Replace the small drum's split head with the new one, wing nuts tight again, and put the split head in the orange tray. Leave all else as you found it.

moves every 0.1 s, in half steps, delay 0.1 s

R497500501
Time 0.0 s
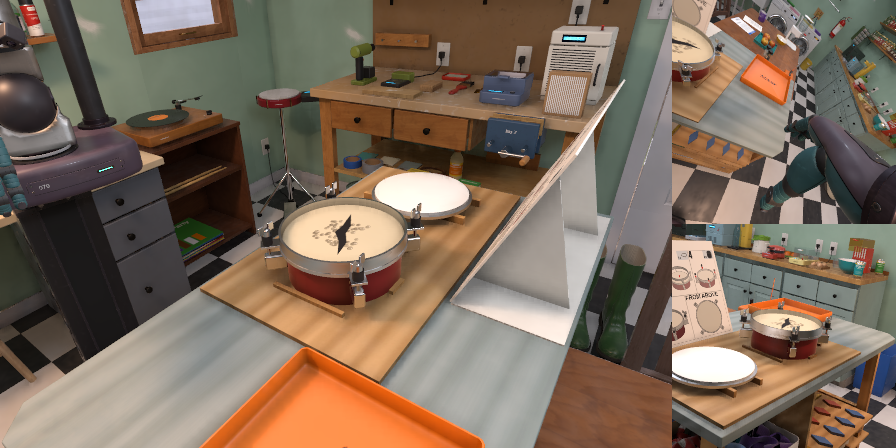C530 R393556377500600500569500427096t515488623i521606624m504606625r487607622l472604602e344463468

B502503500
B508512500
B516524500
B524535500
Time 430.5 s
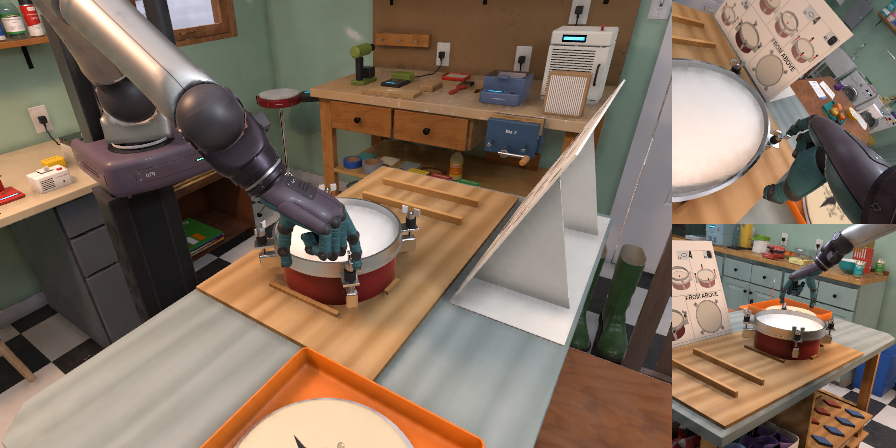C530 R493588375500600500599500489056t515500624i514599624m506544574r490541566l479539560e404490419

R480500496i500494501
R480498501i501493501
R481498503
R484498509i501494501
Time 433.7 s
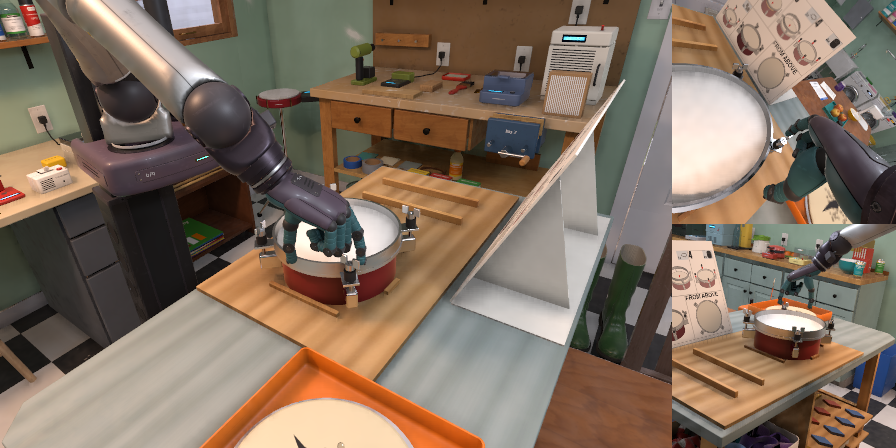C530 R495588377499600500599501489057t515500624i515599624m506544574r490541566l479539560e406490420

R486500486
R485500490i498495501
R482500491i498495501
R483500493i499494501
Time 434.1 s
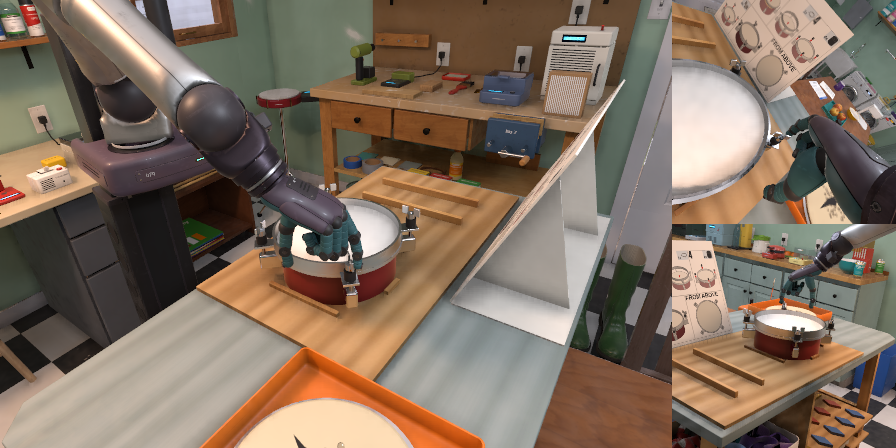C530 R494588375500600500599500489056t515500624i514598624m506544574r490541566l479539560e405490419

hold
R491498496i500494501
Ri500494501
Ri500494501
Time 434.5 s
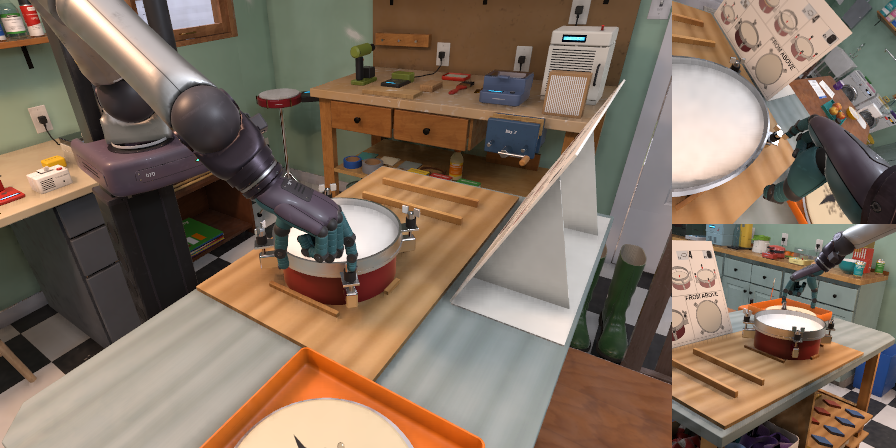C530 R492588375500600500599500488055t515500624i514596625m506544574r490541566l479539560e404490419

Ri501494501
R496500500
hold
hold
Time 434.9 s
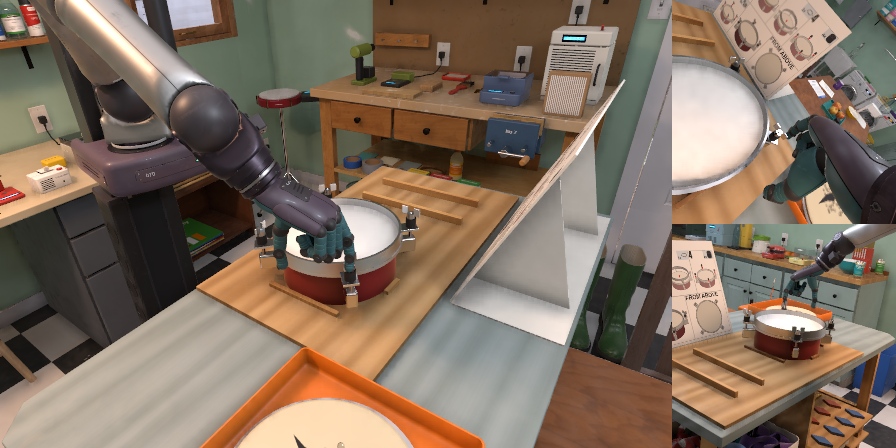C530 R492588374500600500599500488054t515500624i515594625m506544574r490541566l479539560e404490419

hold
hold
R493500501
R488500504i501495501
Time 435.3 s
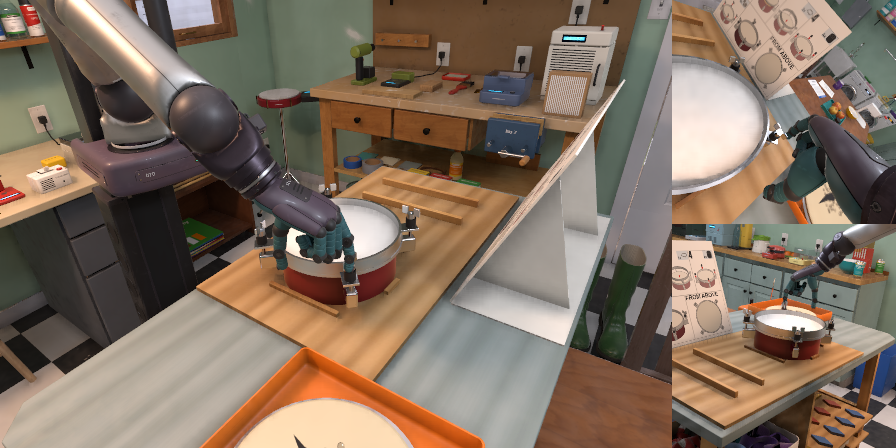C530 R492588374500600500599500488054t515500624i515594625m506544574r490541566l479539560e404490419

R485500505
R484500507
R486500507
R489500511i501497501
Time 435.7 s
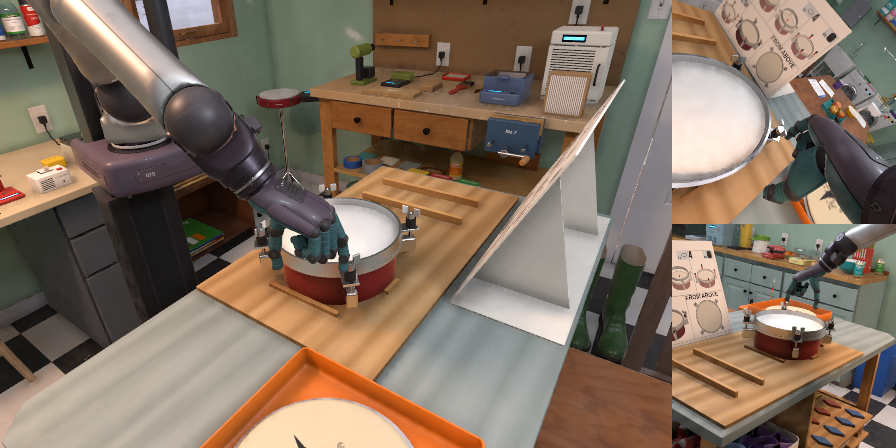C530 R490588375500600500599500488054t515500624i515593626m506544574r490541566l479539560e402490419

R490500513
R491498516
R496498516i501498500
R498498516
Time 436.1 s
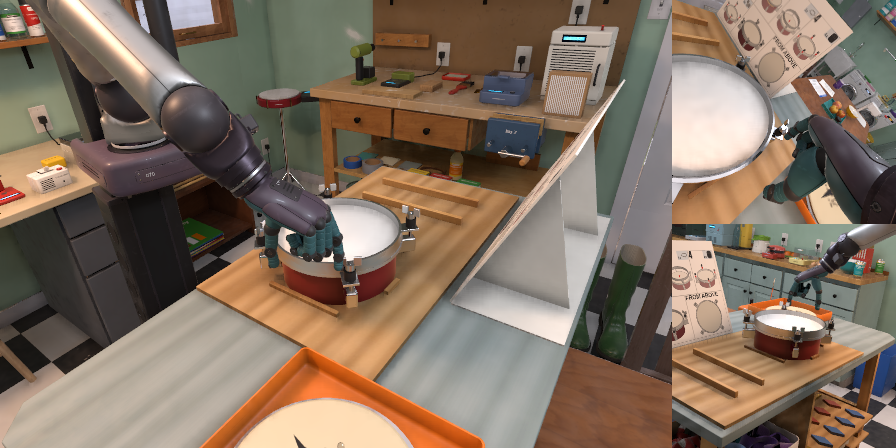C530 R489589376500600500599500488053t515500624i515593626m506544574r490541566l479539560e401489420

R500500517
R501498518i501500500
R502498516
R504498517i501501500
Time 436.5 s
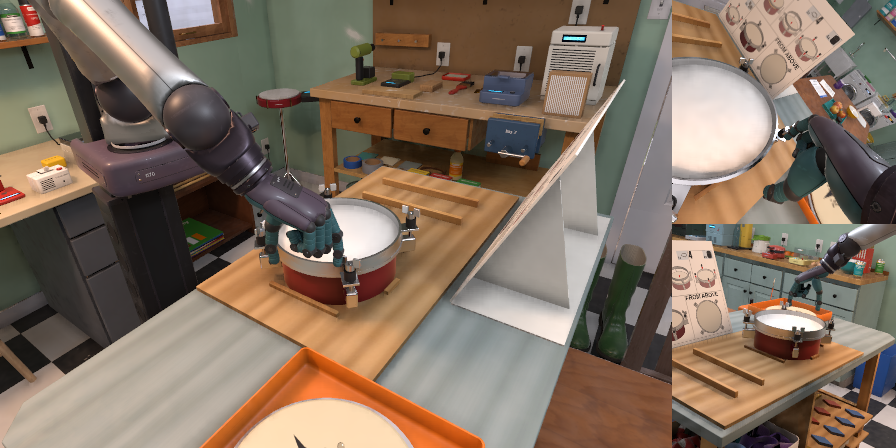C530 R489589379499600500599501488053t515500624i515592626m506544574r490541566l479539560e401488421

R507498516
R509498515i501502500
R512498513
R514498512i502503500
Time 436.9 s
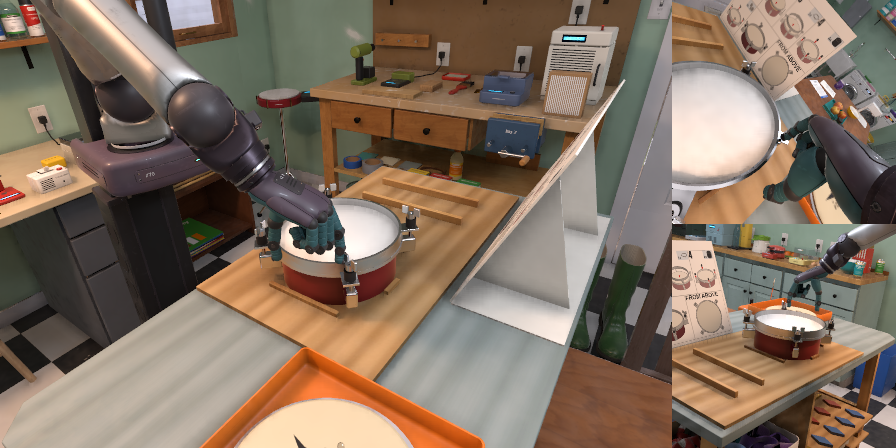C530 R490589380499600500599501488053t515500624i514592626m506544574r490541566l479539560e401487422

R516500509i502504499
R516498504
R515498500i501505499
R514498497i501506499
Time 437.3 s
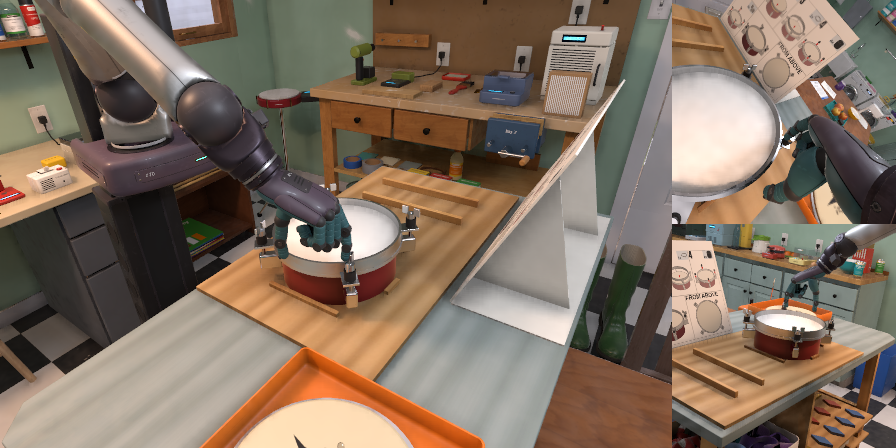C530 R492589382499600500599501488053t515500624i516591626m506544574r490541566l479539560e403487422

R516498493
R515498491i500508499
R512498487i499509499
R506498485
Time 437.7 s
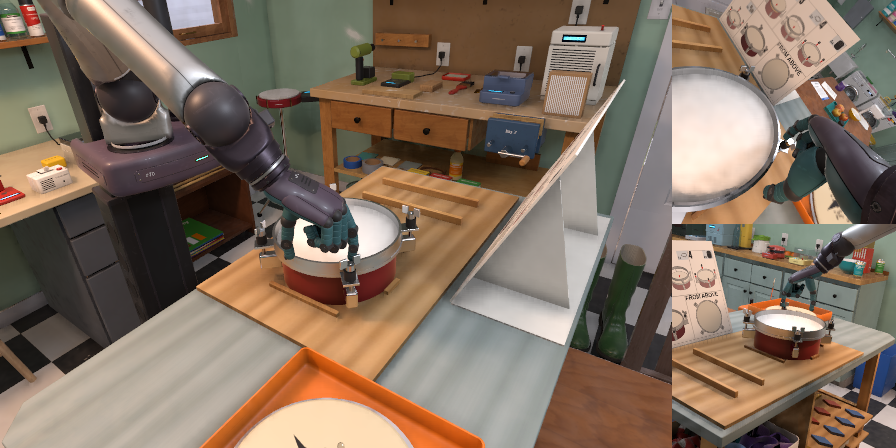C530 R494589381499600500599501488053t515500624i517593626m506544574r490541566l479539560e405488421

R502498484i498506499
R499498482
R499498482
R497498481i497502499
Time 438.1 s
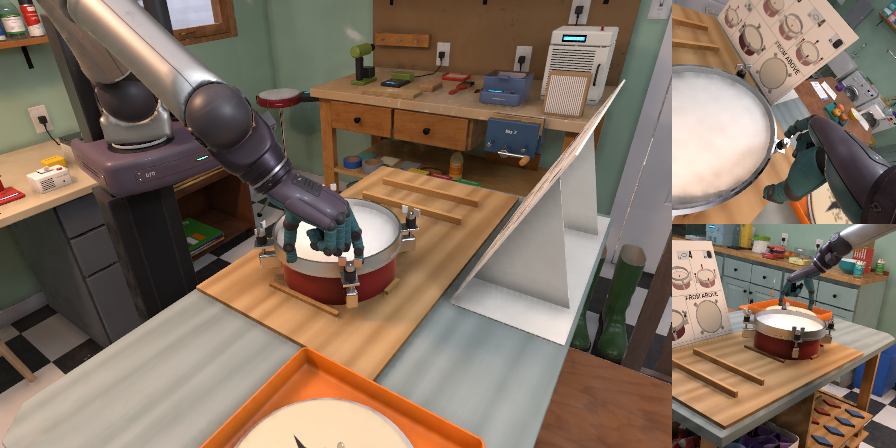C530 R495589379499600500599501489056t515500624i517598625m506544574r490541566l479539560e406490420

R495498481i497500499
R492498482i497499499
R490498483i497498500
R486498486i498497500
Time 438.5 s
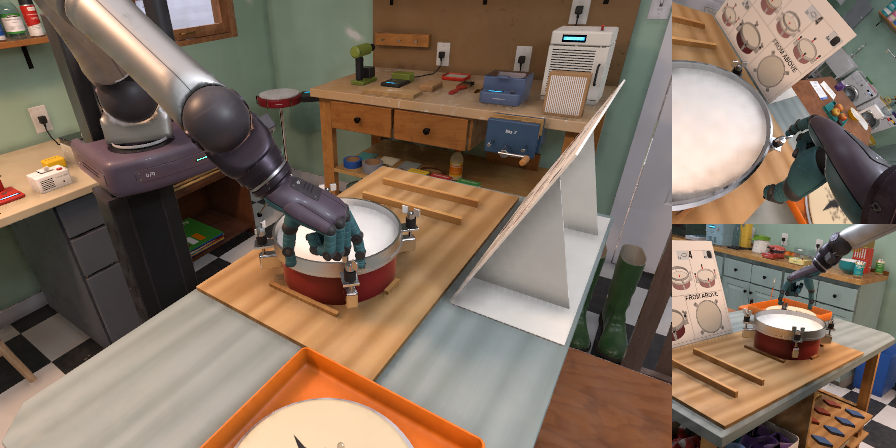C530 R495589376499600500599501489057t515500624i515599624m506544574r490541566l479539560e406491419

R484498487i498495501
R483498489
R481498493i499494501
R480498496i500494501
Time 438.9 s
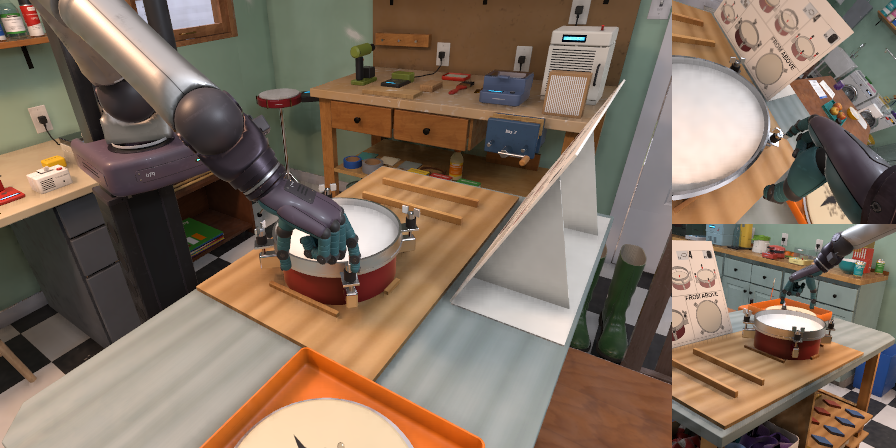C530 R493589374500600500599501488056t515500624i513598624m506544574r490541566l479539560e404491419

R480498501i501494501
R481498505i501494501
R484500509i501494501
R487500512
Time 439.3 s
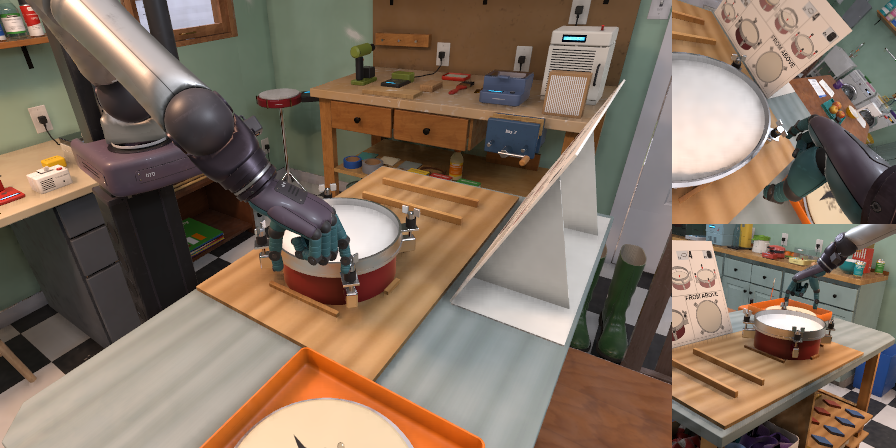C530 R490589374499600500599501488055t515500624i514595625m506544574r490541566l479539560e402490419

R490500513
R491498516
R493498517
R495498517i502497501
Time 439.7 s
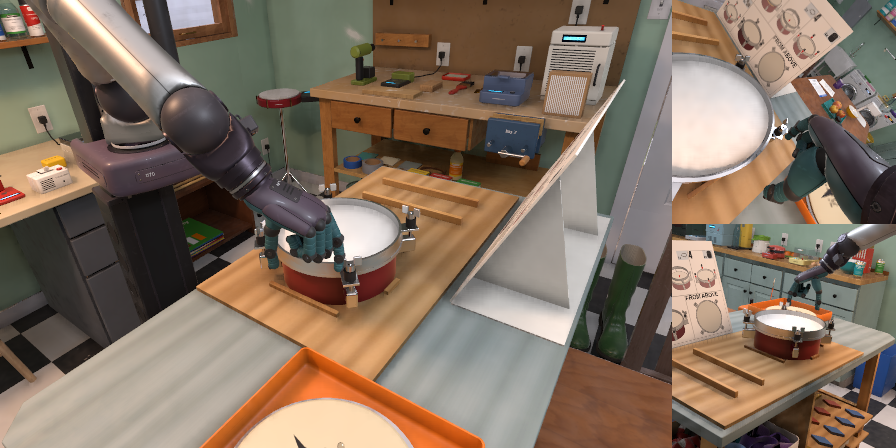C530 R489589376499600500599501488053t515500624i514593625m506544574r490541566l479539560e401489420

R497498518i502498501
R500498517
R502498516i502499500
R504500517i502500500
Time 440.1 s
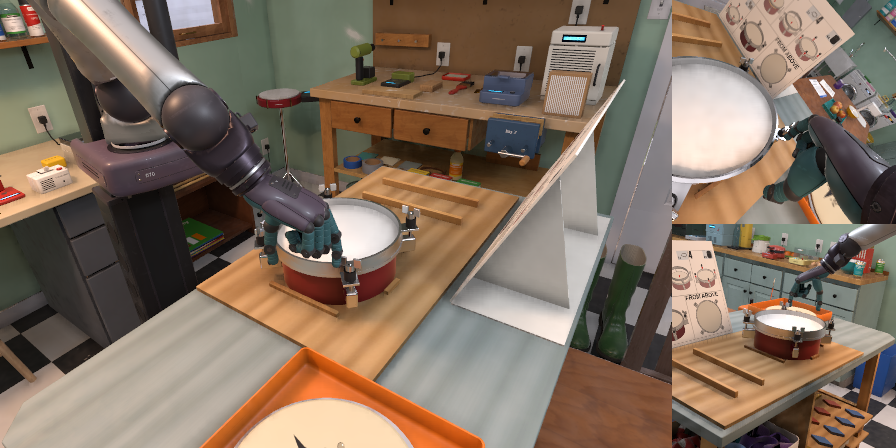C530 R488589378500600500599500488053t515500624i515592626m506544574r490541566l479539560e400488421

R507500516
R509500515i502502500
R510498513
R513498512i502503500
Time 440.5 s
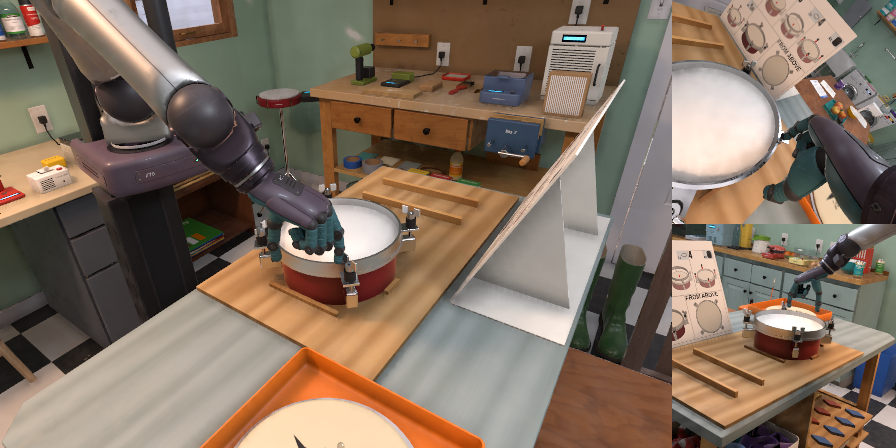C530 R489589380500600500599500488053t515500624i515591626m506544574r490541566l479539560e401487422

R514498508i501504500
R516498504
R515498500i500505499
R516498498
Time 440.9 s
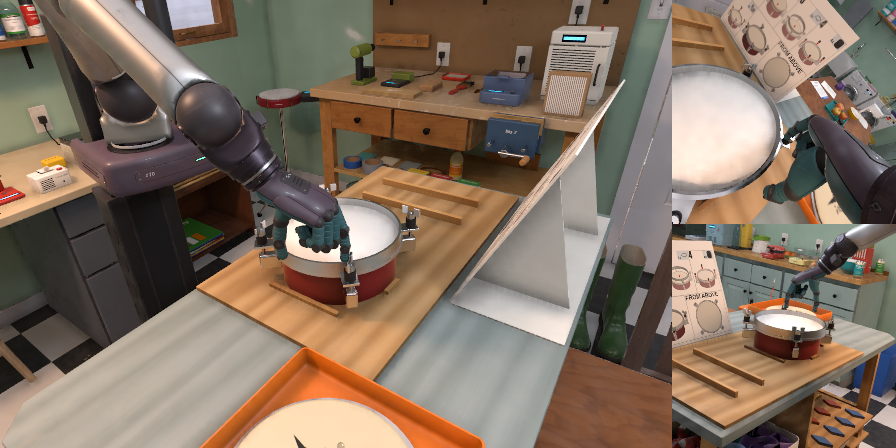C530 R491589382499600500599501488053t515500624i516592626m506544574r490541566l479539560e403487422

R515498495i500506498
R514498493i500508498
R511498489i500510498
R508498486i499510498
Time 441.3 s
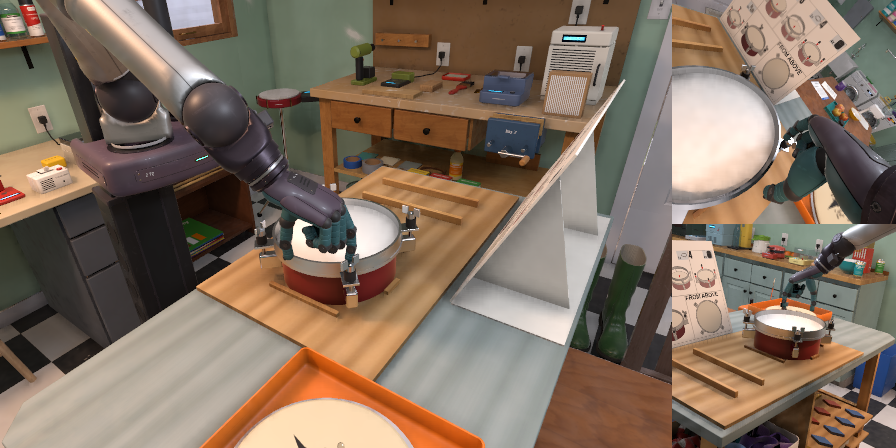C530 R494589381499600500599501488052t515500624i516591626m506544574r490541566l479539560e405488421

R505498483i498508499
R503498482i498506499
R500498483
R496498483i497502499
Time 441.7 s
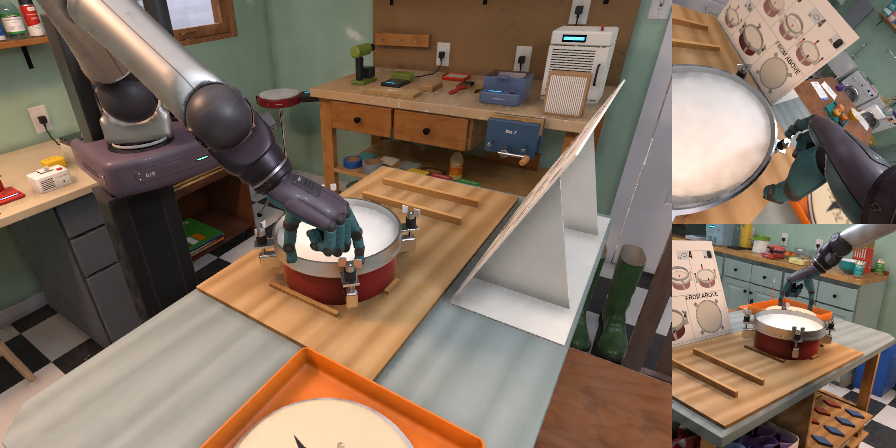C530 R495589379499600500599501489056t515500624i517598625m506544574r490541566l479539560e406490420

R494496483i497500500
R492496482i497499500
R491496484i497498500
R489498485i498497500
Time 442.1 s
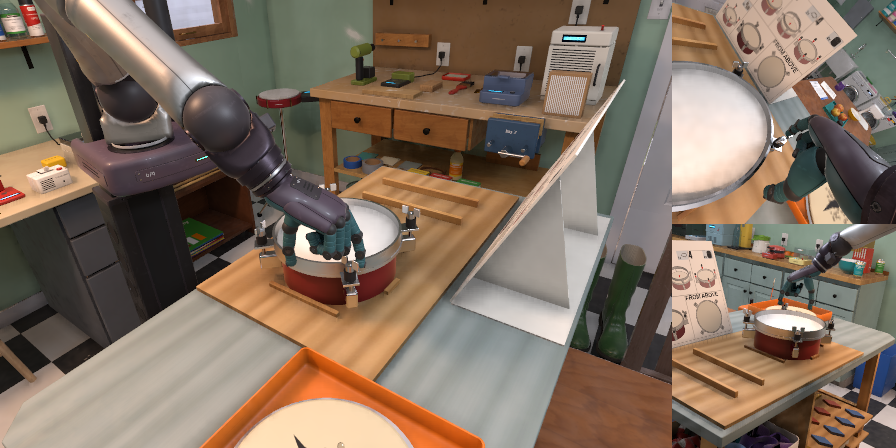C530 R495589377499600500599501489057t515500624i515599625m506544574r490541566l479539560e406490419

R486498488i498496501
R483498489i499495501
R480498490i499494501
R479498494i499494501
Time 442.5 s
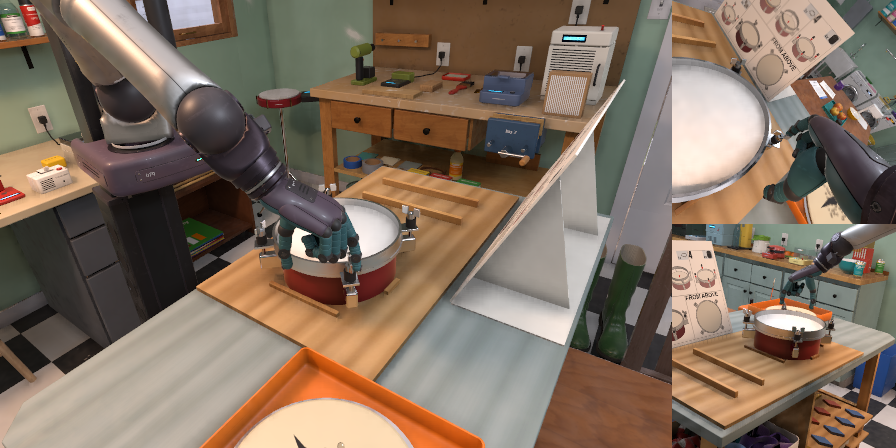C530 R493589375500600500599500489056t515500624i514598625m506544574r490541566l479539560e405491419

R480500496i500493501
R480500501i500493501
R479500504i500492501
R481498505i500491501
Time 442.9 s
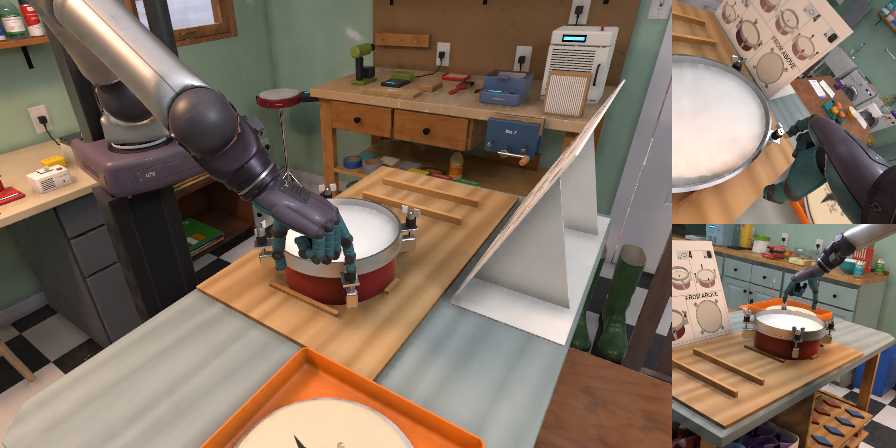C530 R491589375500600500599500488056t515500624i514599624m506544574r490541566l479539560e403490419

Ri501489502
Ri501488502
Ri502487502
Ri502486502
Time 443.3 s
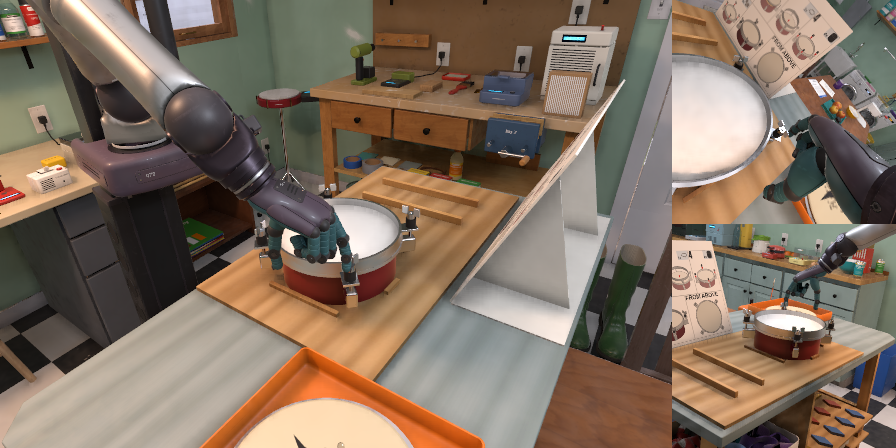C530 R490589375500600500599500488057t515500624i513599624m506544574r490541566l479539560e402490419

Ri503485502
Ri503485502
Ri503484502
Ri502484502
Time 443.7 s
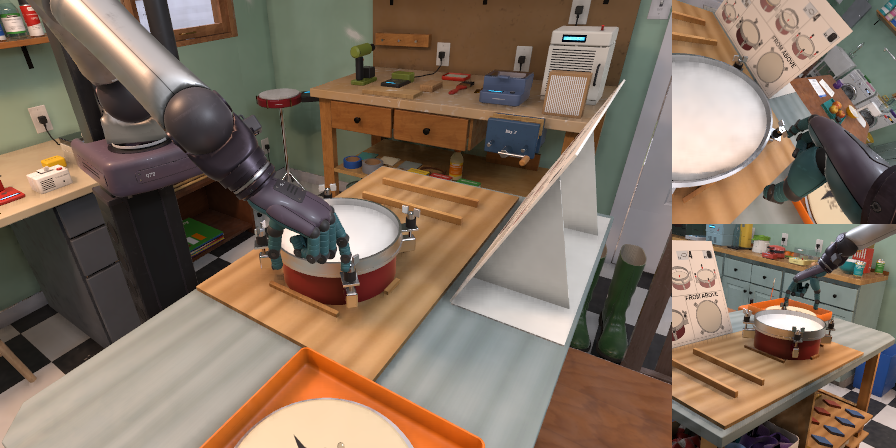C530 R490589375500600500599500488056t515500624i514598624m506544574r490541566l479539560e402490420

Ri502484502
Ri502484502
Ri502484502
Ri502484502
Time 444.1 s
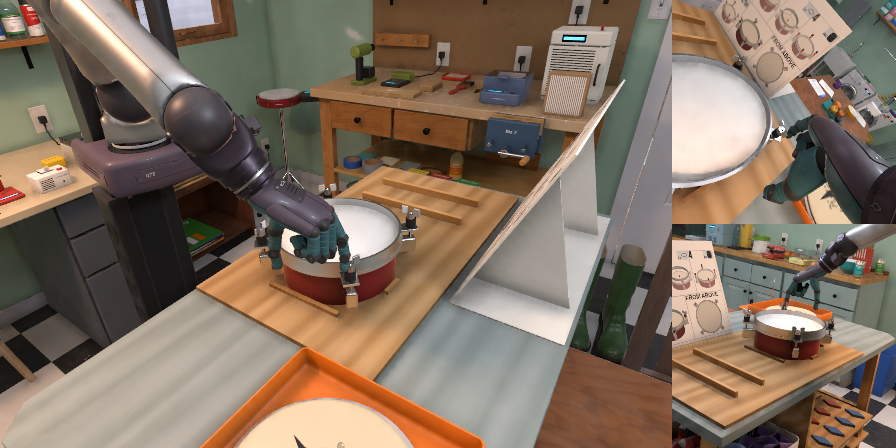C530 R490589375500600500599500488055t515500624i515595625m506544574r490541566l479539560e402490420

hold
hold
hold
hold
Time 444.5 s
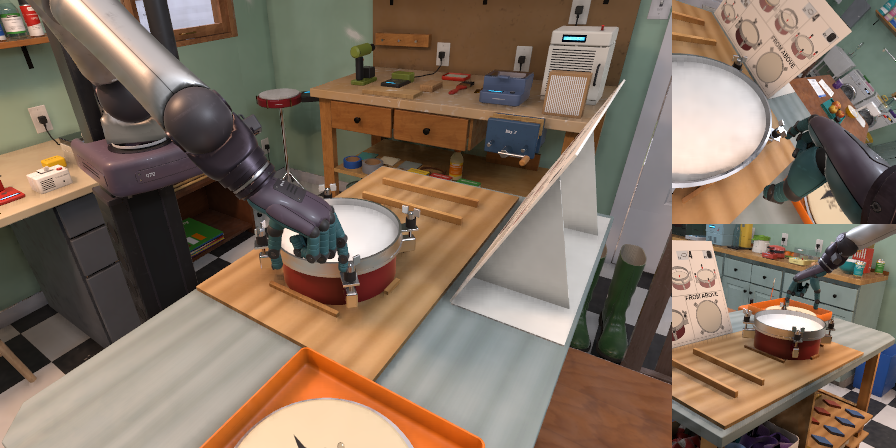C530 R490589375500600500599500487054t515500624i515594626m506544574r490541566l479539560e402490420

R513500505500498500500t500505500i501496501
R535500505t500511500i501500500
R555500507t500512500i501501500
R564498506t500501500i501499500
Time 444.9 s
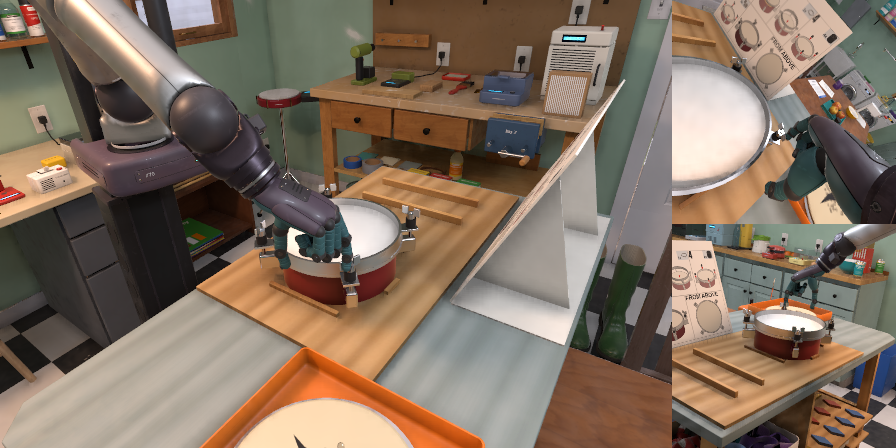C530 R493589376500600500599500488046t515507624i515592626m506544574r490541566l479539560e403490419

R558498506t500505500i500490500m500500498r500500498l500500498
R545496505498494499500t500510500i500484500m500500497r500500497l500500497
R526498504498464499500t500504500i500494499m500500501r500500501l500500501
R512498503500428500500t500502500i500497500r500500502l500500502
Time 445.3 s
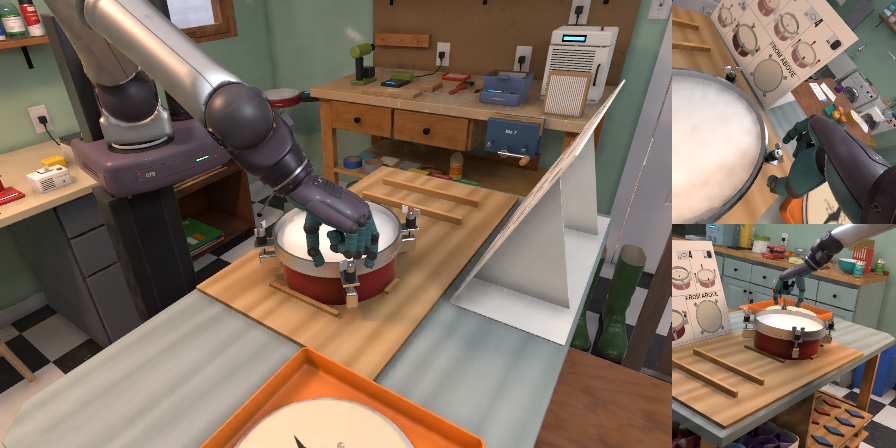C530 R502589377499600500600500490032t515515625i515581626m506544572r490540564l479539558e411492419

R501498498500400500500i500497500m500500502
R498498499501388498500t500507499i500490499m500500499r500500499l500500499
R496498499501384498500t500501500i500498500m501500500r500499500l500499500
R497498501501382498500t500508499i500493499m500500499r500500499l500500499
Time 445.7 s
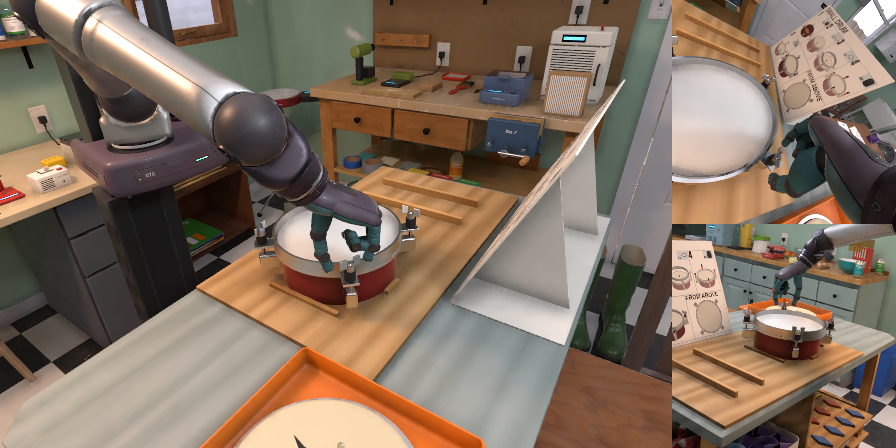C530 R504588377500600499590501544026t515518624i515575625m506544574r490540566l479539559e411504410

R497500501502382501500t500498500i500502500m500500501r500500501l500500501
R497500503501390503500
R496500505501422503500i500504500
hold
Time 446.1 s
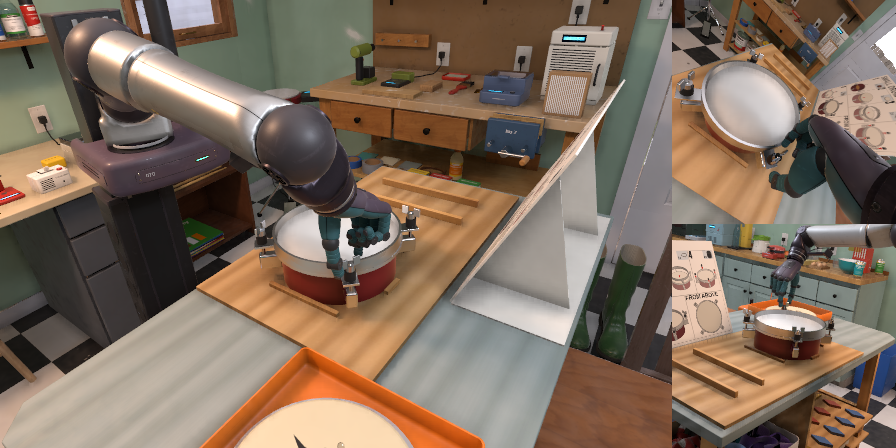C530 R504588376501600499545500589027t515518624i515576625m506543574r490540566l479539560e425522405

R496498505500484500500
hold
hold
hold
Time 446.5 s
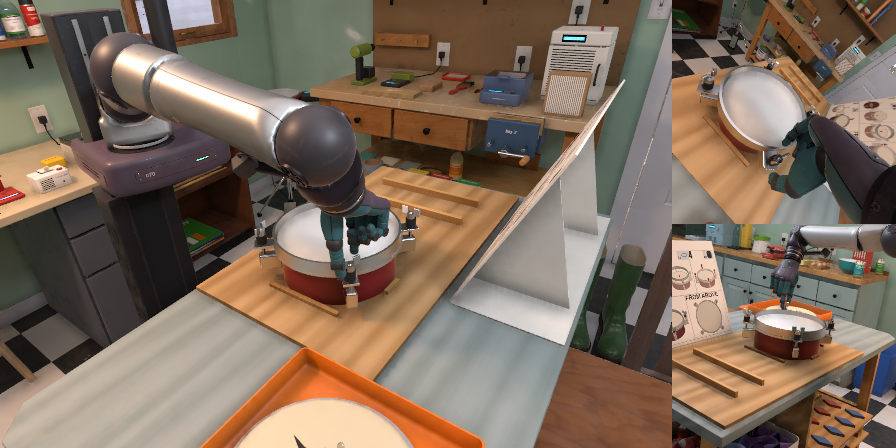C530 R503588377501600500534500594029t515517624i515577625m506543574r490540566l478539560e431527406

R499502502499502502500t500511500i500489500
R499506502499506502500t500505500i500497500m500500499r500500499l500500499
R499508502500510500500i500498500m499500500
R497508501500516500500t500508500i500491500m500500501
R497504501501532498500t500504500i500495500m500500499
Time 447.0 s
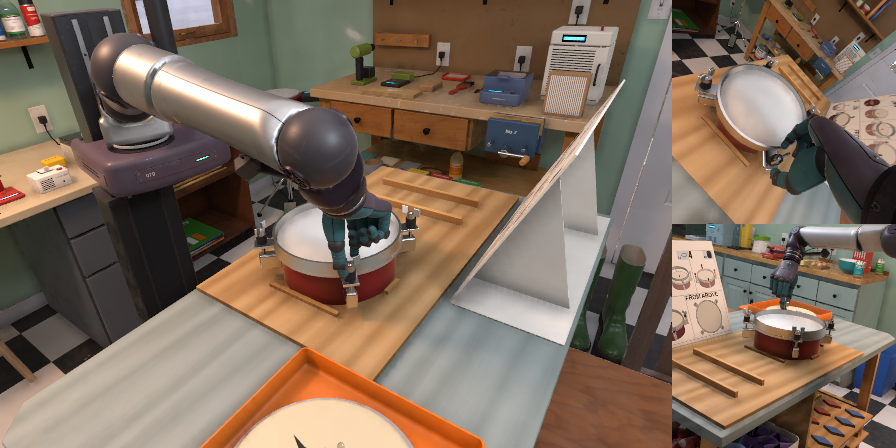C530 R504589377500600500536501593021t515523624i515573625m506543574r490540566l478539559e431527406

R497502501500548500500t500502500i500497500m501500500r500500501l501500500
R497500501500560500500t500503500i500495500
R497498501500564500500i500496500m500500501
R497498501501566498500t500501500i500495500
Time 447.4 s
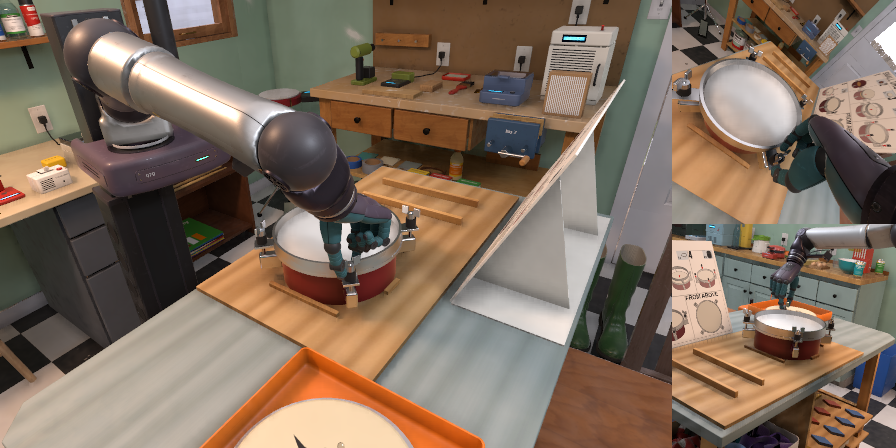C530 R504590377499600500557501582013t515527624i515567625m507543574r490540566l479539559e423521405

R498498499499566497500t501504499i500496499m499500500r500500499
R498498499499568497500t503509498i501491497m500500497r500500497l500500498
R498498499498566499500t503514497i501487496
R498498499501554498500m500500497r500500497l501500497
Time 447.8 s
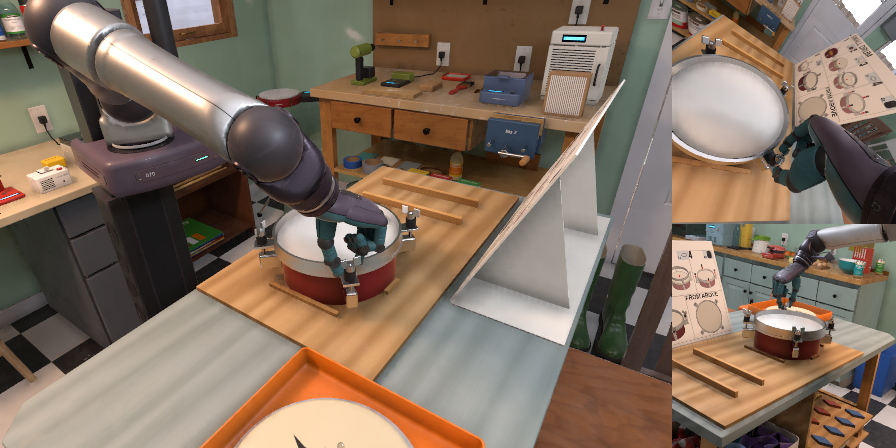C530 R504590377500600500583500556013t513527624i516565626m506543574r490540565l479539559e414511406

R497498497499540497500t504514496i501488496m500500497r500500497
R499498497499528497500m500500497l501500498
R499498502500490500500t505513497m500500497r500500497l500500498
R499498502
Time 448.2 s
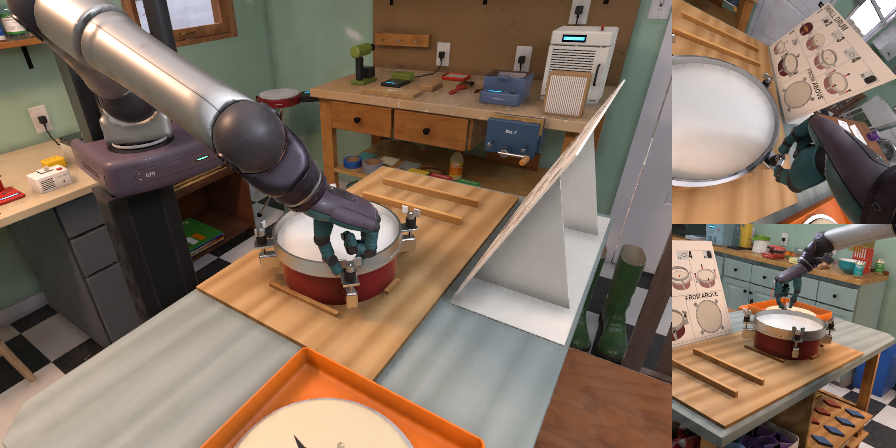C530 R503590377500600500595500533010t511528624i517562625m506544569r491540562l480539556e410505409

Rm500500497r500500497l500500498
hold
Rm500500497r499501498l500501498
R500498500500506500500
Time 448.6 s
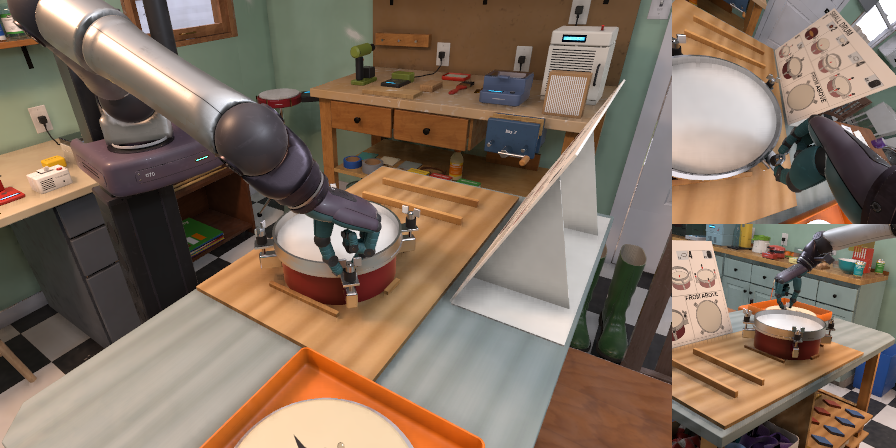C530 R503590377500600501592500540008t511529624i517561624m506544566r491540559l479539553e411507408

R500498500500520500500m500501498r499501498
R500498500500532500500
R500498500498540499500i500492498m500501498r500501499l500501499
R500498500498542499500
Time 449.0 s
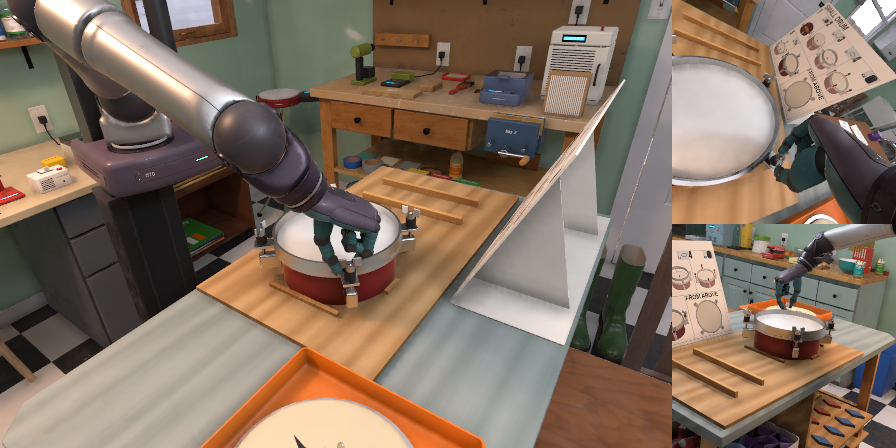C530 R503590377500600501595500532009t510529624i517561624m506544564r490541557l479540552e410505409

R499498497498544499500
R499498497498544499500r500502499l500501499
R499498497498544499500
R499498497498544499500
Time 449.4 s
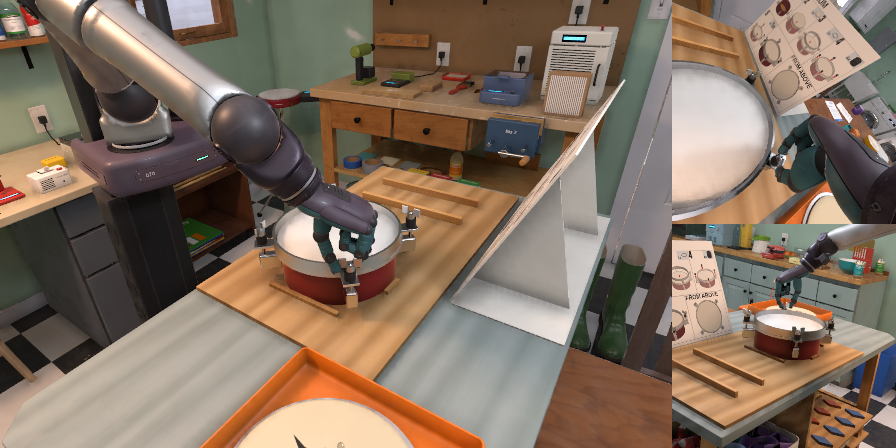C530 R503590378500600501600500509009t508529624i517560624m506545562r490542556l478541551e410499413

R500498496500544500500t509513497
R500498496500544500500
R500498496499544502500
R498498495497544501500
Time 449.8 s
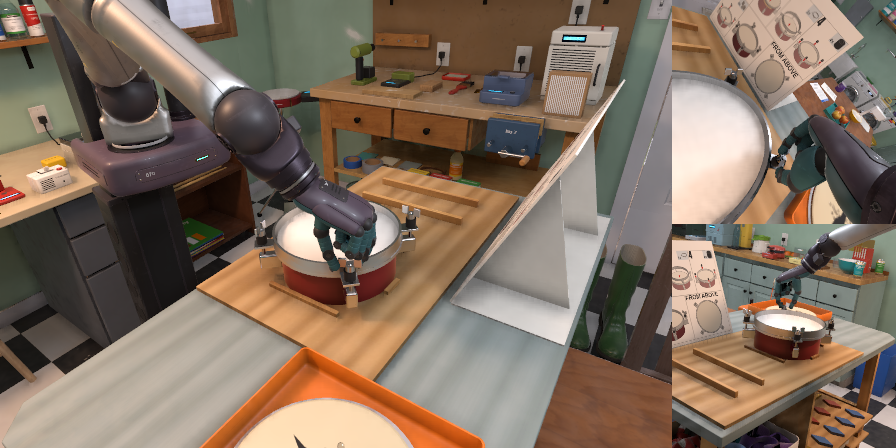C530 R504590378500600501599500485010t510527624i517560624m506545562r490543556l478542550e413493419

R495498491497546501500t501511497i500492497
R492498493498544499500i500494498
R491498490498544499500t499504499
R490498492497544501500
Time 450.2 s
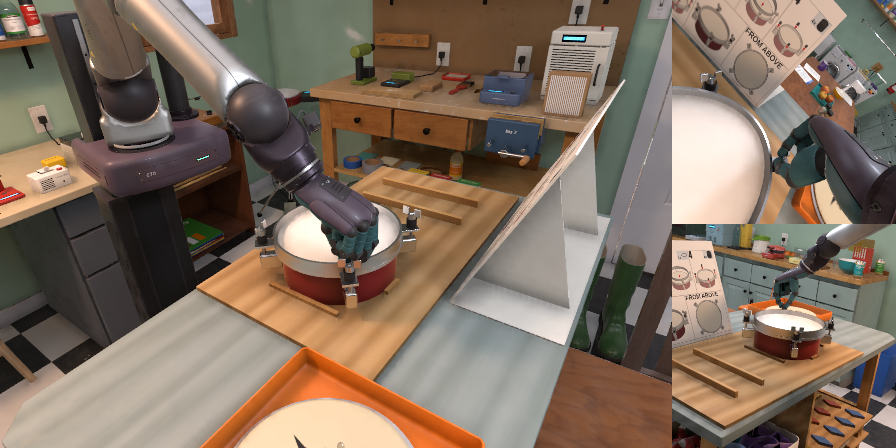C530 R505591379499600501592501461000t517539622i517555623m506545562r490543556l478542550e419487427

R490498492497544501500t499504499
R490496492497538501500t500504499i500496499
Ri500495499
R489496491500512500500t500504499
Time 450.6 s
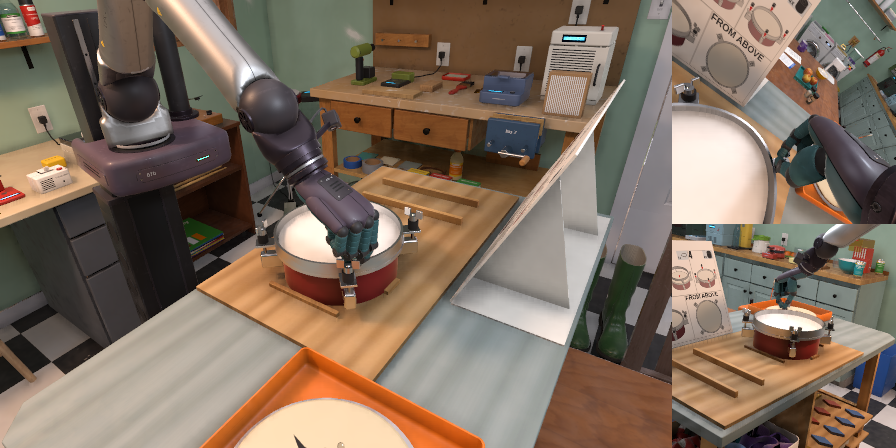C530 R505591379500600500581501441000t516541621i518554623m506545562r490543556l478542550e428484438

R487498490
Rt500504499i500494498
R487498490t500504499
R496498500500500500500
hold
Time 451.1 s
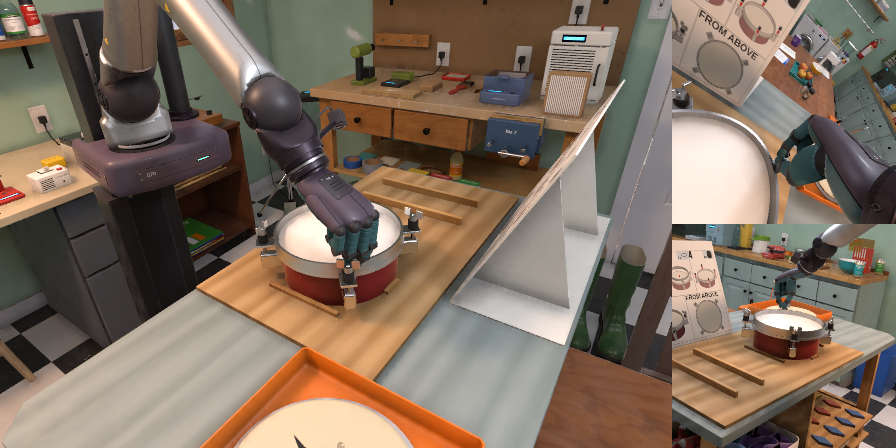C530 R505590379500600501578501437000t516541622i517553623m506545562r490543556l478542550e430484440

Rt500505499
hold
R497498501500500500500i501493498
hold
Rt500505498
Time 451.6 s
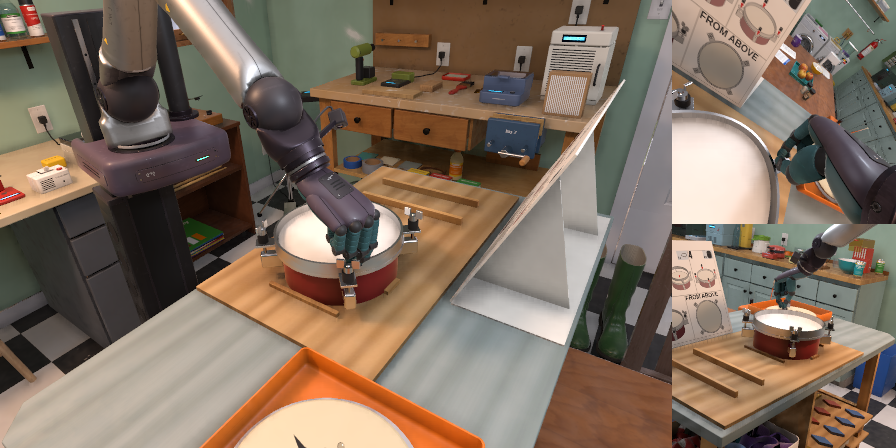C530 R505590379500600501578501438000t516542622i517553624m506545562r490543556l478542550e430484440

Ri501492497
hold
Rt501506498
hold
R497498501
hold
R494498498500496500500t501505498i501494498m500500501r500500501l500500501
R489500491500484500500t500499500i499500500m500499505r500498503l500500503
R486500488500472500500t499487502i498512502m500499510r500499505l501498506
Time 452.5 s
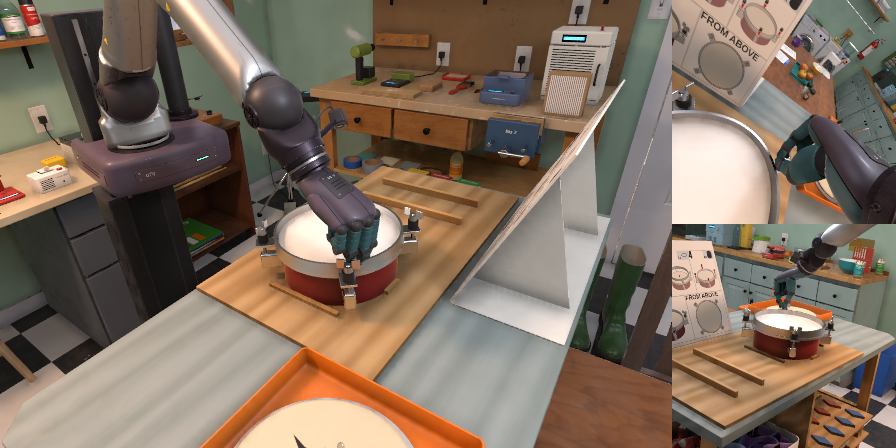C530 R505590379500600501579501438000t516542622i517552624m506545562r490543556l478542551e430484440

R487498490500462500500t499482502i498518502m500499506r500498505
R489490489498466499500t499486502m500500503l500499503
R493474491498476499500t500481500i499525500m500500504r500499505l501499504
R498462495t500493500i499510500
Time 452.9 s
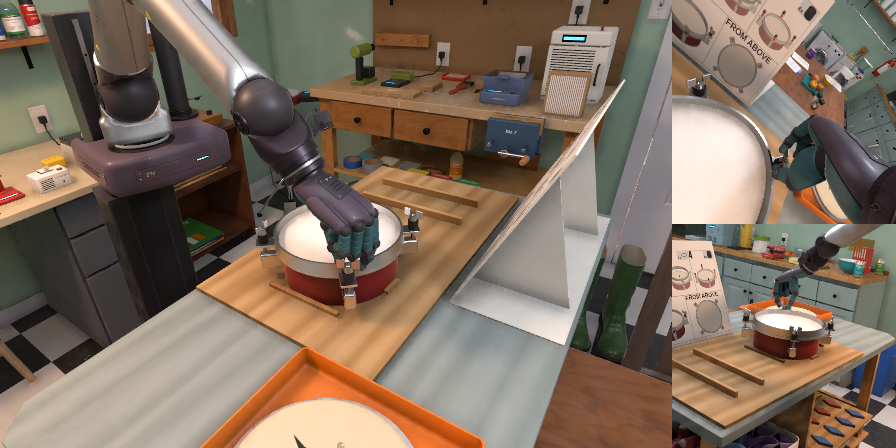C530 R504590378499600500588501453014t515527624i516567626m507544570r490541562l478540556e422486432

R502456501501496498500t501485500i500514500r500500502l500500502
R502464501t500486500i500511500r500500501l500500501
R500478500i500509500r500500501
hold
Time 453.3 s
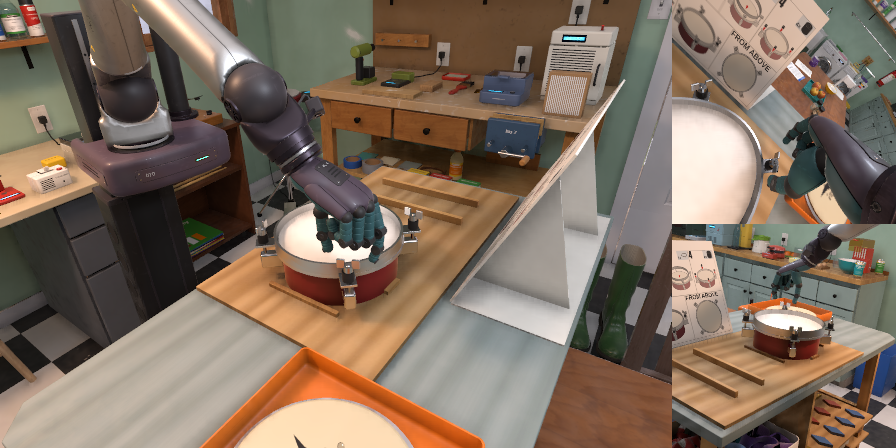C530 R504584377500600500590500457039t515510625i515585626m507544574r490540565l478539559e419484431

hold
hold
hold
R496512500t500505500i500496500
R494524498t500511500i500490500
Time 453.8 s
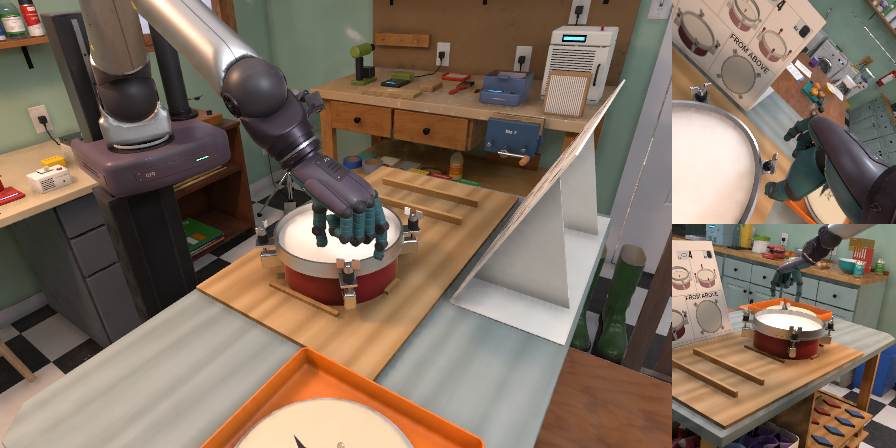C530 R504583377500600500590500457047t515504624i515589626m507544574r490540566l479539560e419484432

R493530497t500511500i500489500
R494526498500496500500t500503500i500497500m500500499l500500499
R496516500500472500500t500501500i500497500m499500500
R496506500500448500500t500498500i500499500
